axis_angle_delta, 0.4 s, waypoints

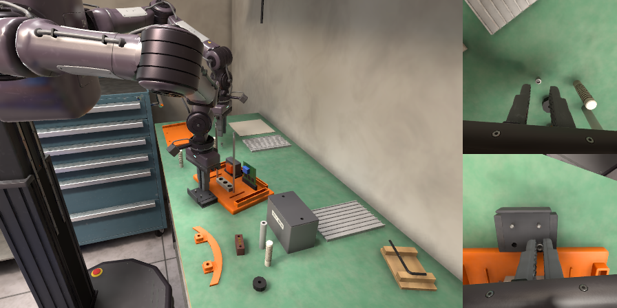R 411 -75 853, 0 0 -100, -50 87 0, 8. L 511 246 886, 0 0 -100, -50 -87 0, 24. Base. Camera 373 -787 1329, 15 87 -46, 99 -17 0

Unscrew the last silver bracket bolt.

right position: -0.1 0.0 0.0; rotation: 0.00 0.00 1.00 55.1; gripper: 0.0
left position: 0.0 0.0 -0.1; rotation: 0.14 -0.98 0.17 0.3
base: 0.0 0.0 0.0
